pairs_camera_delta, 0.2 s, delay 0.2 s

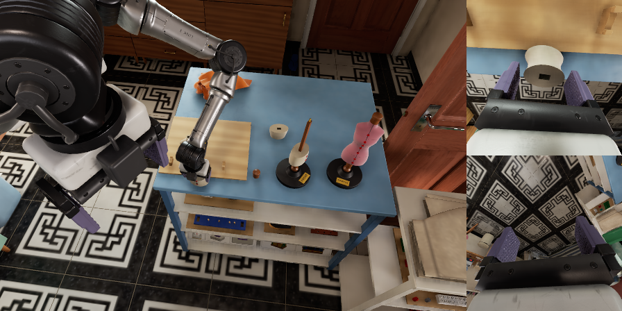R -128 30 344, -1 58 82, 60 -65 46, 94. L -134 69 1127, 1 41 91, 97 20 -10, 75. Base. Camera 1029, 1 -58 -82

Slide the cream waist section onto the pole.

R: position x=+0 y=+0 z=+0 | L: position x=+0 y=+4 z=+9 rotation rx=-0.2 ry=+0.0 rz=-0.1 | base forward=+0 left=+0 turn_left=+0.0
